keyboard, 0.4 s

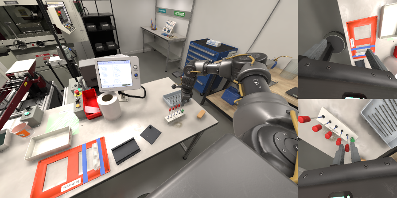R 246 581 567, 0 100 0, 18 0 98, 18. L -535 382 28, 0 100 1, -2 -1 100, 110. Base. Camera 730, 0 69 73, 100 0 0

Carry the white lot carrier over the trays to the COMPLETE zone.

R> a23 r41 s20
